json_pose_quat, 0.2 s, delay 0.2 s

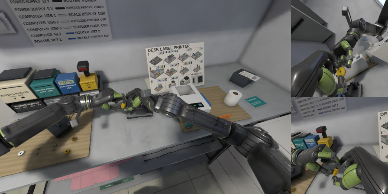R 475 90 985, 0 78 -63, 98 14 17, 20, tips 15 22 124, 15 71 125, 6 44 74, -10 40 66, -21 40 59. L 481 101 972, 20 -74 -64, -17 62 -77, 12, tips 17 -28 107, 18 -65 108, 6 -45 63, -10 -43 56, -22 -42 51. Base. Head 0 44. Camera 105 1 1380, 72 0 -69, 0 -100 0
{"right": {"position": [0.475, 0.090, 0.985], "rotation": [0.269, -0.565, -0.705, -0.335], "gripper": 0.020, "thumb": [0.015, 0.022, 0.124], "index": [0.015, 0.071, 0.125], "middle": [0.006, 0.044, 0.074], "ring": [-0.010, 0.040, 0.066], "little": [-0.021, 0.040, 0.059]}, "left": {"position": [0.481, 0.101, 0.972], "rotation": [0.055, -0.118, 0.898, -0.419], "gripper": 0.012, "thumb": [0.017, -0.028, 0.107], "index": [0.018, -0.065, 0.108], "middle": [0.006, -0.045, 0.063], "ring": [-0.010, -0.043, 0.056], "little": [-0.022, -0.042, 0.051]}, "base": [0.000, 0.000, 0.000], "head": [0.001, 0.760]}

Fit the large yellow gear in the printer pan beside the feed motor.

{"right": {"position": [0.474, 0.097, 0.979], "rotation": [0.269, -0.565, -0.704, -0.336], "gripper": 0.021, "index": [0.015, 0.072, 0.125], "middle": [0.005, 0.044, 0.074], "little": [-0.021, 0.040, 0.060]}, "left": {"gripper": 0.000, "thumb": [0.018, -0.033, 0.105], "index": [0.019, -0.060, 0.106], "little": [-0.021, -0.041, 0.051]}, "head": [0.003, 0.759]}
